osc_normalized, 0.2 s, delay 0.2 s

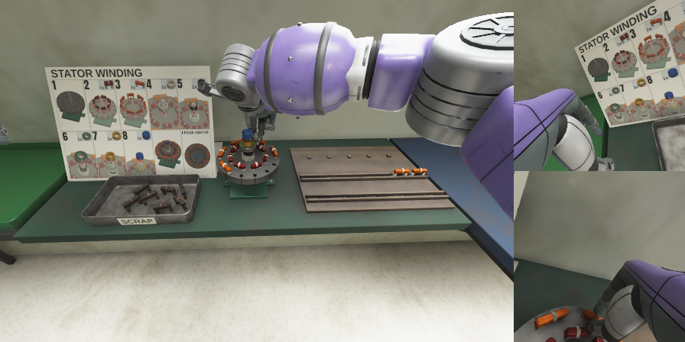R 665 -29 99, 4 -2 -100, 88 -48 4, 3, tips 15 33 125, 16 59 125, 7 45 62, -10 42 56. L 494 418 204, 0 0 -100, -91 -42 0, 21, tips 15 -22 124, 15 -71 125, 6 -43 74, -10 -40 66. Base. Head -3 41. Camera 202 -4 385, 75 -3 -66, -4 -100 0

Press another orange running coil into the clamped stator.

[-0.016, -0.081, 0.082, 0.000, 0.000, 0.006, 0.80, -0.001, -0.032, -0.002, -0.005, 0.029, 0.001, 0.000, -0.003, 0.029, 0.000, -0.005, 0.025, 0.000, 0.000, 0.000, 0.000, 0.000, 0.000, 0.57, 0.000, 0.000, 0.000, 0.000, 0.000, 0.000, 0.000, 0.000, 0.000, 0.000, 0.000, 0.000, 0.000, 0.000, 0.000, 0.000, 0.000]
